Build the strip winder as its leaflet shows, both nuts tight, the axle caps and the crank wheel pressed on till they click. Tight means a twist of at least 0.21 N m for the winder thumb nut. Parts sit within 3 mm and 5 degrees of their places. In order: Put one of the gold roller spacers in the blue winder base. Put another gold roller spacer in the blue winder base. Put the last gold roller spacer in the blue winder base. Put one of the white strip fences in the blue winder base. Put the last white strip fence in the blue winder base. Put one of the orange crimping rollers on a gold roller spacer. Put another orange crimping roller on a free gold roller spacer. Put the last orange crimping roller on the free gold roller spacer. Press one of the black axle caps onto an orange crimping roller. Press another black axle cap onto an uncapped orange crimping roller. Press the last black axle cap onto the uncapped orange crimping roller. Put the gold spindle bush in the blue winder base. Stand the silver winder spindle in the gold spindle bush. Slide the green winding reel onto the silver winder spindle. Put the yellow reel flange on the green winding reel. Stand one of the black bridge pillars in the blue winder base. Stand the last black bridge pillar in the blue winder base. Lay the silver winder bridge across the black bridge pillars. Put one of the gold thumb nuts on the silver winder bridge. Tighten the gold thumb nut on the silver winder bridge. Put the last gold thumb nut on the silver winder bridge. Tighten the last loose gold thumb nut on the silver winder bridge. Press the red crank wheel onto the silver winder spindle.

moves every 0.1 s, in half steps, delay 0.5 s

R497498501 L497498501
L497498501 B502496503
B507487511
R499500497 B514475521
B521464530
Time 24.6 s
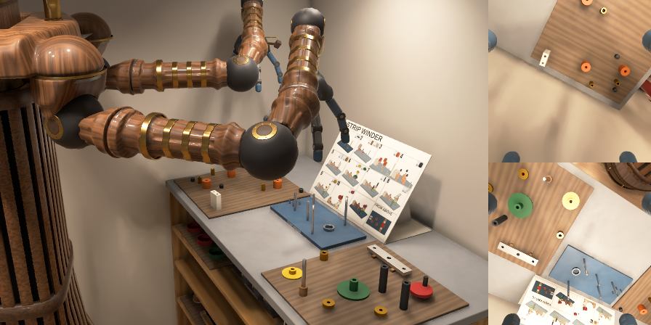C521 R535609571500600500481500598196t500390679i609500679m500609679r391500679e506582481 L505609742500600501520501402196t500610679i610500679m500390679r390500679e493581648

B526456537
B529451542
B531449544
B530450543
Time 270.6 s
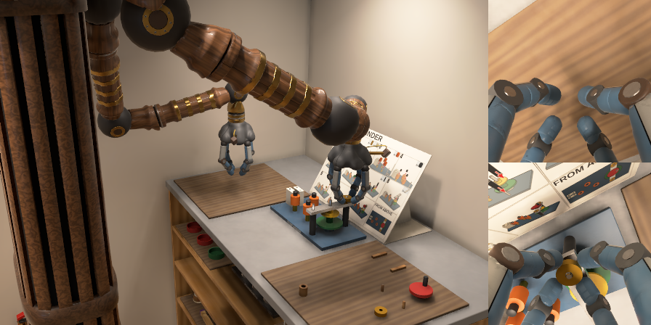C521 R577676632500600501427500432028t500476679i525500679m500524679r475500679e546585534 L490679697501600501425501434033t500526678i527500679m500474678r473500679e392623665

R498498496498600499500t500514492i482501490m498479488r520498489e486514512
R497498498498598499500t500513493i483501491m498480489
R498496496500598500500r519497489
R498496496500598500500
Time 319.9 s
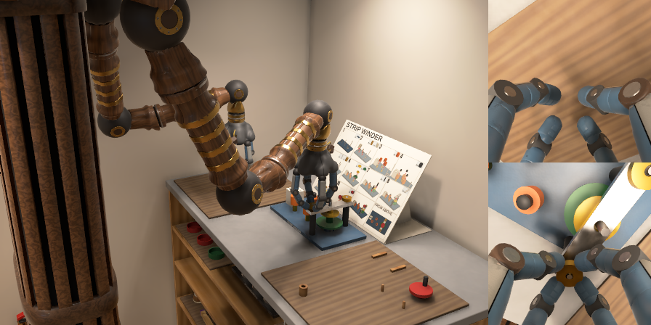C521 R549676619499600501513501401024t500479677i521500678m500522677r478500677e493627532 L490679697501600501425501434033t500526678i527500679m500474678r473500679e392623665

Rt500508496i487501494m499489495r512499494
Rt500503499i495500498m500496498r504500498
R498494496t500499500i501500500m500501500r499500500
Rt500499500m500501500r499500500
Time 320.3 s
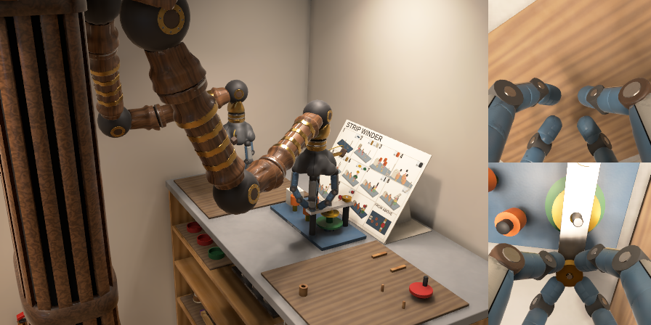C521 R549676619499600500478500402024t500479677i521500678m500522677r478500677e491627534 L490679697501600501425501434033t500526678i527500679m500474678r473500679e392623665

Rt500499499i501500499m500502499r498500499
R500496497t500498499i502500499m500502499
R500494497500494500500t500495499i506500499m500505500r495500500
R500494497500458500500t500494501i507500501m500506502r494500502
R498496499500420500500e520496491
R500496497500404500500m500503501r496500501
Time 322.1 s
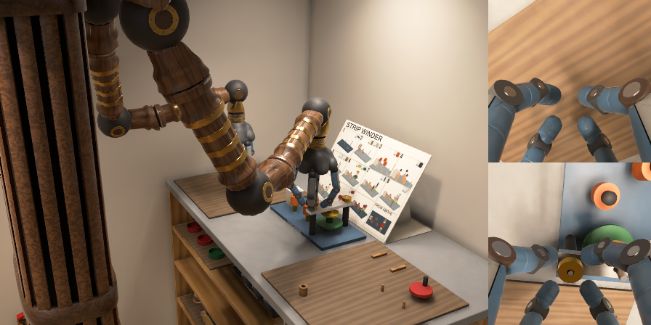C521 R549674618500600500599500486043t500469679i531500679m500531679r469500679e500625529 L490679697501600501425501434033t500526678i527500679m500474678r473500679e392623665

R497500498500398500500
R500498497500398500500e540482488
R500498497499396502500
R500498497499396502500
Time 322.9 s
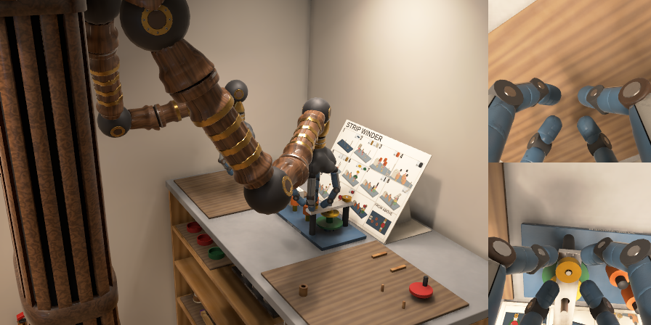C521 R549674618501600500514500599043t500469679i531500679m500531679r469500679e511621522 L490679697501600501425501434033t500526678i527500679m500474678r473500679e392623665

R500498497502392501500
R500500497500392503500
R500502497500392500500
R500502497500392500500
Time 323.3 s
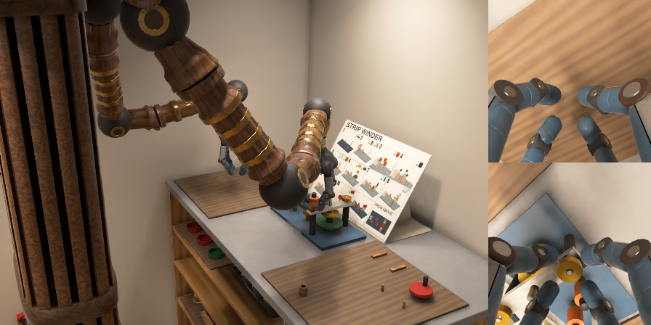C521 R550674618501600500438501579043t500469679i531500679m500531679r469500679e519617519 L490679697501600501425501434033t500526678i527500679m500474678r473500679e392623665

R498502496502392501500
R500502497500396503500
R500502497502420501500t500504500i495500500m500495500r504500500
R500500497502462501500
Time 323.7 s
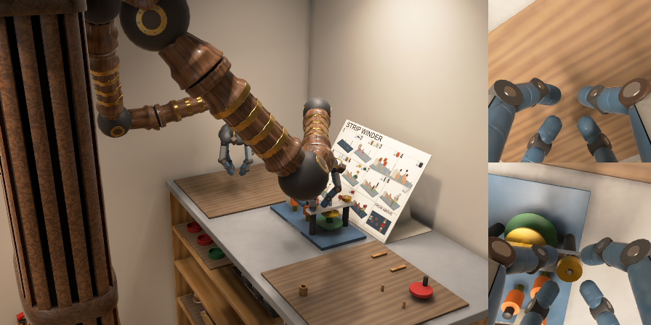C521 R550674619501600500400500507043t500469679i531500679m500531679r469500679e529609516 L490679697501600501425501434033t500526678i527500679m500474678r473500679e392623665

R498500496t500504500i495500500m500494500r505500500
Rt500504500i495500500m500494500r505500500
Rt500504500m500496500r505500500
Rt500502501i499500500m500499500r501500500
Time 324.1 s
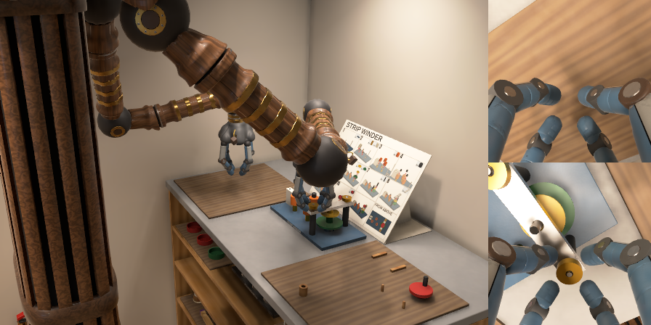C521 R549675619500600500427500432043t500469679i531500679m500531679r469500679e538600515 L490679697501600501425501434033t500526678i527500679m500474678r473500679e392623665

R500500497500524500500t500504498i492500496m500492496r507500497
R500500497500566500500t500507496i487500493m500487493r512500494
R497498498500596500500t500505497i491501496m500490495r508500496
R497498498500606500500t500505497i490501495m499489494r509500495e464536510
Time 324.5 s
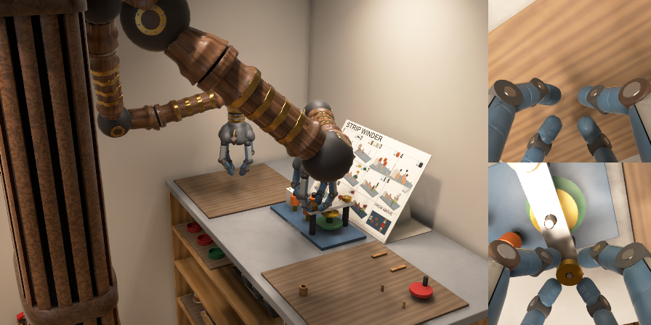C521 R549676619500600500439500421032t500474679i526500679m500525679r474500679e540598514 L490679697501600501425501434033t500526678i527500679m500474678r473500679e392623665

R498498499498608499500t500507496i487501493m499486493r512500493
R498498499498610499500t500509495i485502492m499484492r514500492
R500496497500610497500t500511494i482502490m499481490r517499491
R500496497500608497500i481502489m499481489
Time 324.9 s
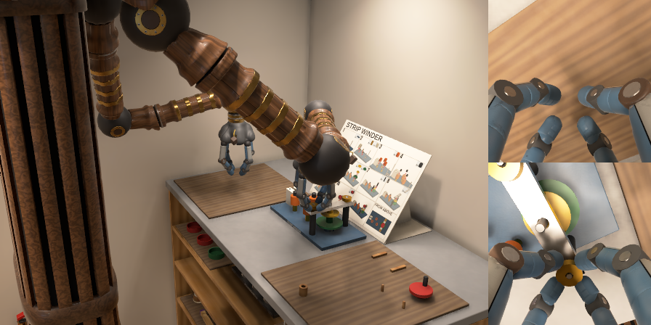C521 R549676619499600501423500437025t500477678i522499678m501522678r477500678e537601514 L490679697501600501425501434033t500526678i527500679m500474678r473500679e392623665

R500496497500608500500r518499490
R500496497500610500500
R500496497498608499500
R498496496498606499500e471516518
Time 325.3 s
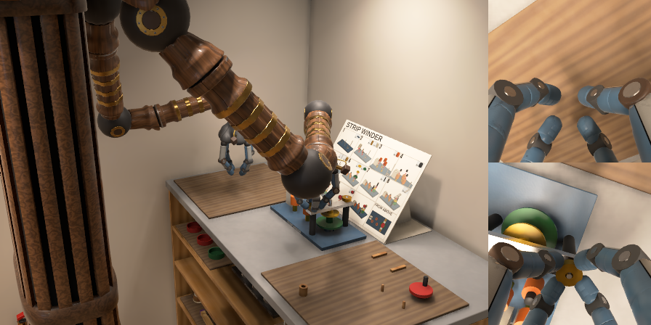C521 R550676619500600500401500514024t500478677i522499678m501521678r478500677e528610516 L490679697501600501425501434033t500526678i527500679m500474678r473500679e392623665

R498496496500604497500
R498496496500602497500
R498496496500602500500
R498496496500604500500
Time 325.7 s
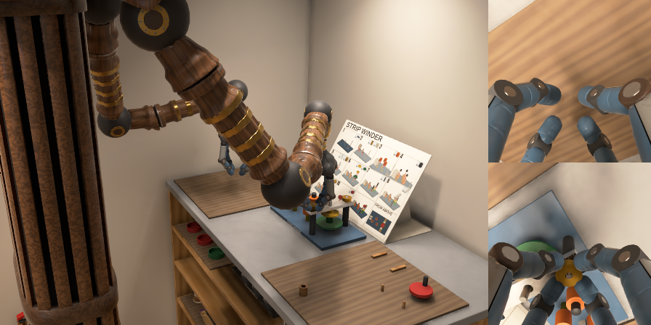C521 R550676618499600500444500583023t500478677i521499677m501521678r478500677e517617519 L490679697501600501425501434033t500526678i527500679m500474678r473500679e392623665

R498496496500604500500
R498496496500604500500e483504515
R498496496498604499500
R498496496498600499500
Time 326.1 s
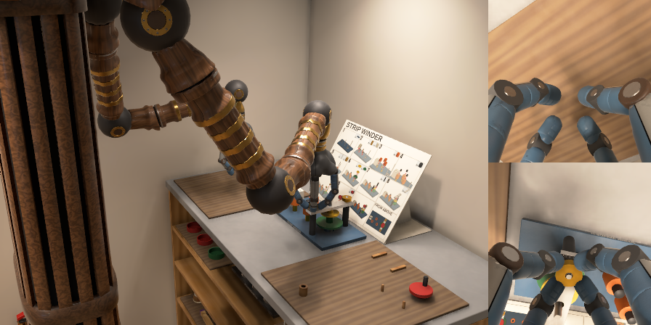C521 R550676618500600500521500598023t500478677i521499677m501521678r478500677e510622523 L490679697501600501425501434033t500526678i527500679m500474678r473500679e392623665

R497496498500598500500
R497496498500598500500m498481489
R497496498500598500500
R497496498501598498500
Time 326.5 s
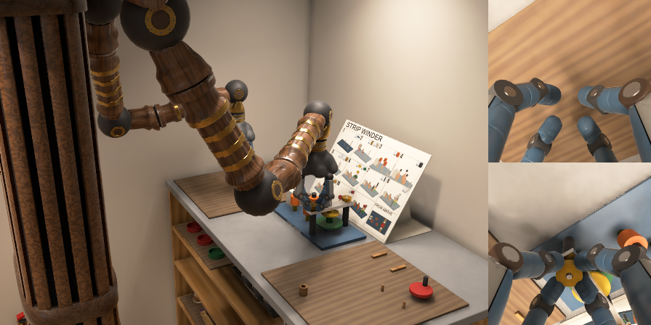C521 R549676618499600500584501554023t500478677i521499677m501521678r478500677e503624526 L490679697501600501425501434033t500526678i527500679m500474678r473500679e392623665

R497496498501600498500e491502511
R497496498500600500500
R497496498500598500500
R497496498500598500500
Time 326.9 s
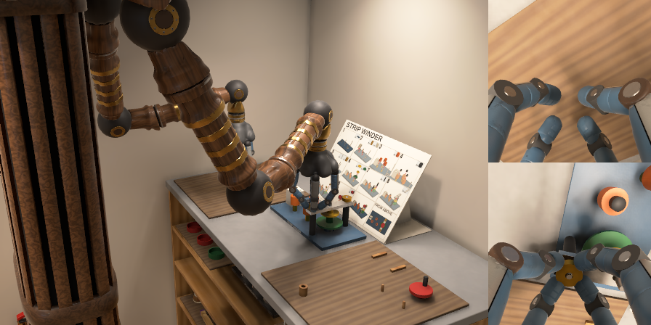C521 R549676618499600499598501480023t500478677i521499677m501521678r478500677e499625529 L490679697501600501425501434033t500526678i527500679m500474678r473500679e392623665

R498496499500598500500
R498496499500590500500
R498496499500556500500
hold
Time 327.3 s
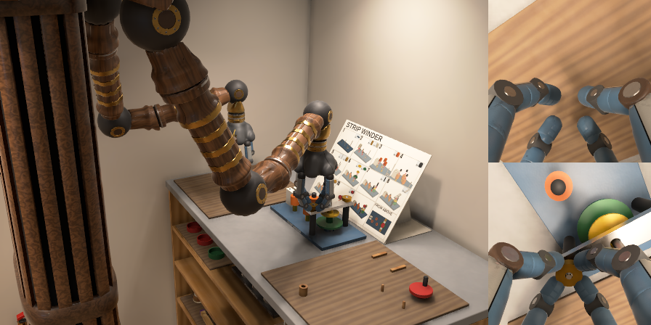C521 R549676618499600500557501418023t500478677i521499677m500521678r478500677e495626531 L490679697501600501425501434033t500526678i527500679m500474678r473500679e392623665

R498496499501502498500
hold
hold
Rt500508496i485501492m499485492r514500493
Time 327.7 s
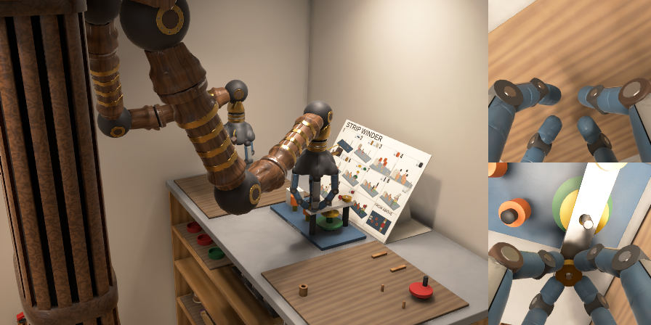C521 R549676619499600500487500401023t500478677i521499677m500520678r478499677e492627533 L490679697501600501425501434033t500526678i527500679m500474678r473500679e392623665

R498494499t500503499i495500498m500495498r505500498
R498494499500500500500t500499500i501500500m500501500r499500500
Rt500499500i501500500
R498494499t500498499i501500499m500501499r498500499
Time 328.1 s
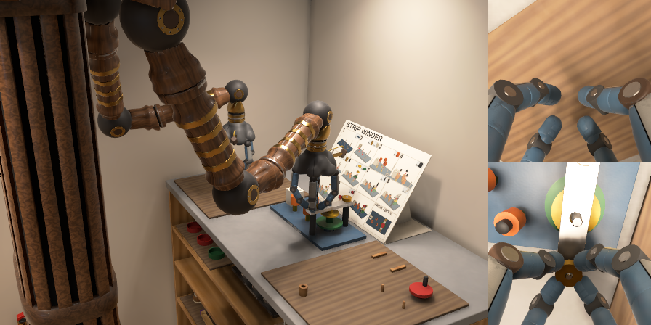C521 R549676619500600501479501402023t500478677i521499677m500521678r478499677e491627533 L490679697501600501425501434033t500526678i527500679m500474678r473500679e392623665

R497494498500494500500t500497499i502500499m500501499r498500499
R498494496500458500500t500495500i506500499m500506499r495500500
R500494497500422500500t500495501i507500500m500508500r494500501e521494493
R500494497500406500500i506501502m500507501
R501496496500404500500t500498501m500503501r497500501
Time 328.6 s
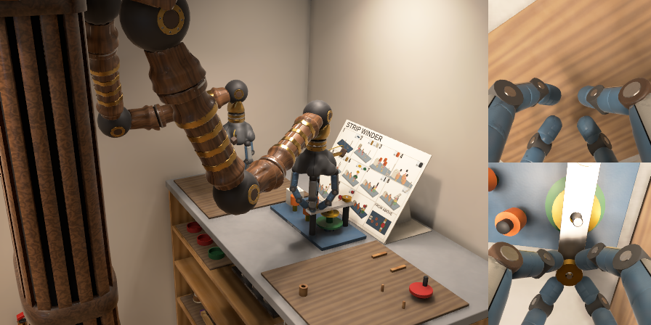C521 R549676619500600501479501402027t500476678i523499678m500523679r476500678e491627534 L490679697501600501425501434033t500526678i527500679m500474678r473500679e392623665

R500494497500402500500t500498501
R500494497502400501500r499500501
R500496497502398501500
R500498497500398500500e527492488
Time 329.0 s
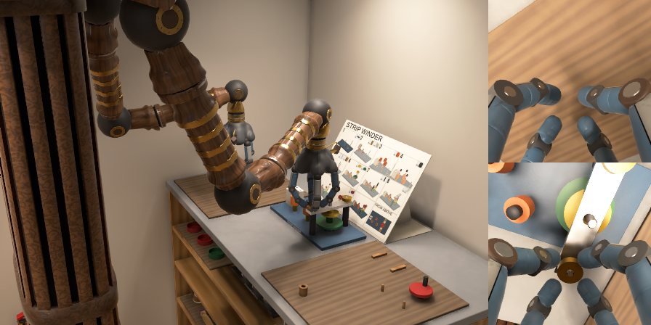C521 R549675619500600500510500400037t500472677i528499677m500528678r472500677e493627533 L490679697501600501425501434033t500526678i527500679m500474678r473500679e392623665

R500498497500398500500
R498498496500398500500
R498498496500398500500
R500498497499398502500
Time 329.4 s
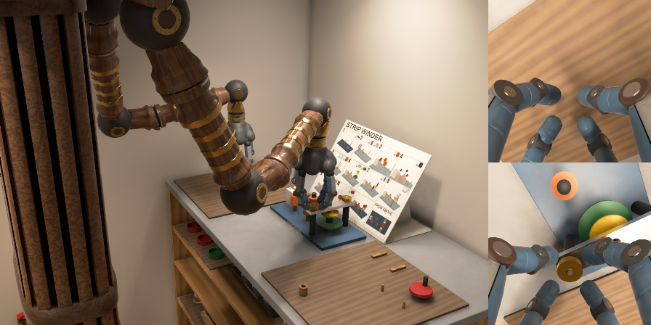C521 R549674618500600500575500434042t500469679i532500679m500531679r470500678e496626531 L490679697501600501425501434033t500526678i527500679m500474678r473500679e392623665

R500498497499400502500e534486489
R500498497502400501500
R500498497502398501500
R498498499500398500500
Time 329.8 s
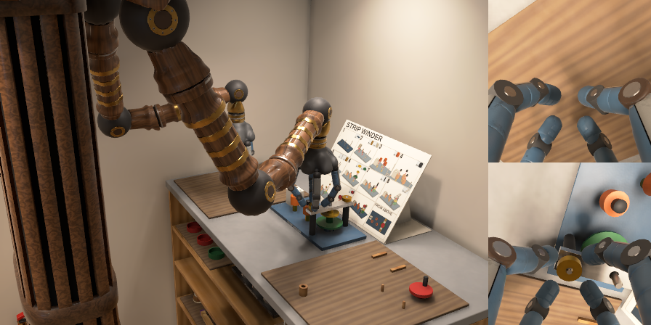C521 R549674618500600500600500507043t500469679i532500679m500531679r469500679e501625528 L490679697501600501425501434033t500526678i527500679m500474678r473500679e392623665

R500498497500398500500e538480487
R498498496500398500500
R500498497500400500500
R498498499500400503500
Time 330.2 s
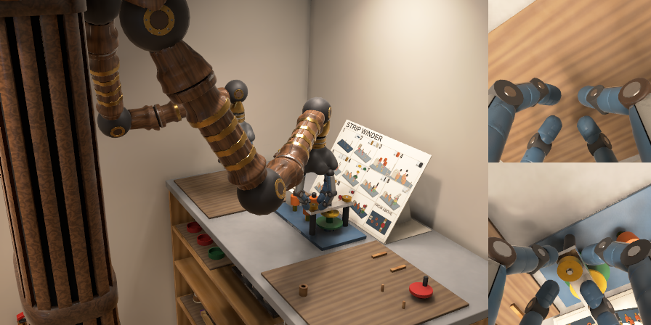C521 R549674618500600499566500575043t500469679i532500679m500531679r469500679e506623525 L490679697501600501425501434033t500526678i527500679m500474678r473500679e392623665

R500498497500398503500
R500498497500398500500e547470486
R498500496500398500500
R499500494502400501500
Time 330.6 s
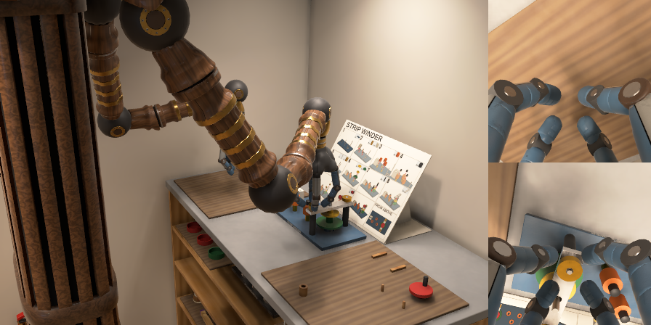C521 R550674618501600500494500600043t500469679i532500679m500531679r469500679e513620521 L490679697501600501425501434033t500526678i527500679m500474678r473500679e392623665

R498502496502400501500
R498502499502398501500
R498502499500398500500
R500502497500402500500t500501500i497500500m500499500r502500500
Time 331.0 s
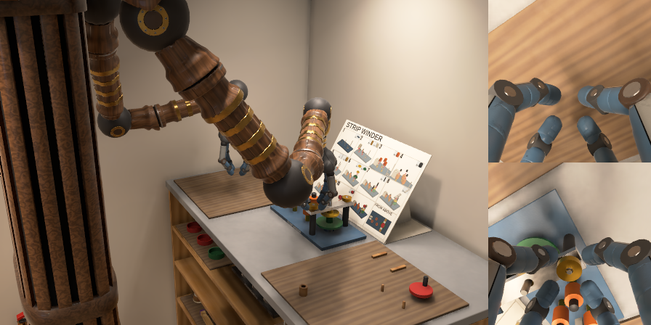C521 R550674619501600500425501567043t500469679i532500679m500531679r469500679e521615518 L490679697501600501425501434033t500526678i527500679m500474678r473500679e392623665

R501502496502434501500t500507500i494500500m500493500r505500500
R501500496502474501500t500510500m500490500
R497500498t500505500i494500499m500495500r506500499
Rt500504500i494500500m500495500r506500500
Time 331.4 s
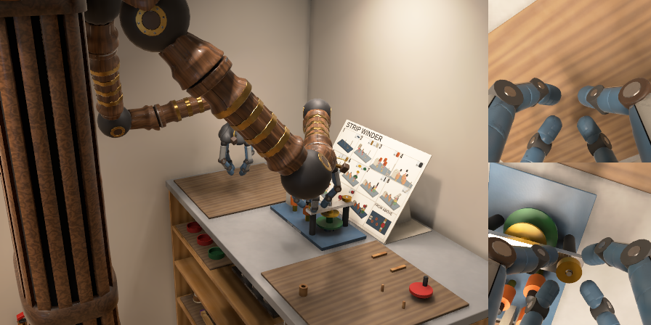C521 R549675619500600500400500495043t500469679i532500679m500531679r469500679e530608516 L490679697501600501425501434033t500526678i527500679m500474678r473500679e392623665

Rt500499500i495500500m500499500
R500498497500504500500t500507497i491500496m500490496r508500496
R500500497500536500500t500513493i482500489m500481489r516500490
R500500497500576500500t500516492i480500487m500478487r519500488e475522508
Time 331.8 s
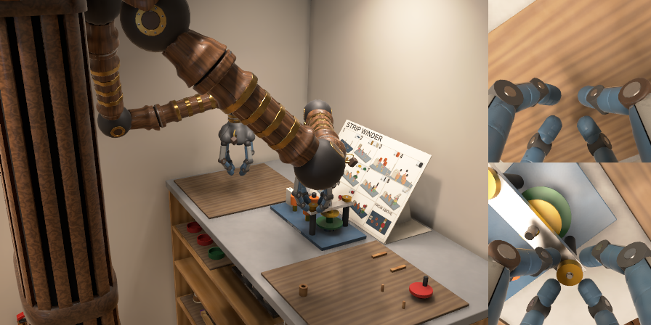C521 R550676619500600501415501448032t500475679i527500679m500526679r473500679e536603514 L490679697501600501425501434033t500526678i527500679m500474678r473500679e392623665

R500498497500596500500t500514492m499479487
R498498496500600500500m498479488
R498496496500602500500i481501489
R500496497500602500500t500514492i480502488m498478487r519498489
